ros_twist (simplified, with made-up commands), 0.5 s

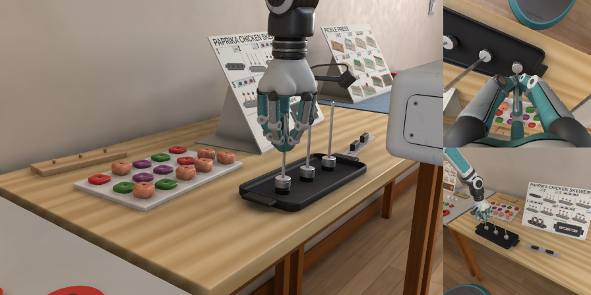R 441 -71 102, 0 0 -100, 56 83 0, 0, tips 0 -6 146, 7 0 146, 4 7 148, -4 8 146, -8 -2 145. Base. Camera 18 628 334, 61 -74 -29, -77 -63 0

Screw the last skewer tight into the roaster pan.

twist: {linear: {x: 0.001, y: 0.001, z: 0.000}, angular: {x: 0.01, y: 0.00, z: -1.95}}
gripper: {position: 0.027}
thumb: {thumb_x: 0.000, thumb_y: 0.000, thumb_z: 0.000}
index: {index_x: 0.001, index_y: 0.002, index_z: 0.001}
middle: {middle_x: -0.002, middle_y: 0.003, middle_z: 0.002}
ring: {ring_x: -0.002, ring_y: -0.001, ring_z: 0.000}
little: {little_x: 0.000, little_y: 0.000, little_z: 0.000}
cmd_vel: {linear: {x: 0.000, y: 0.000}, angular: {z: 0.000}}
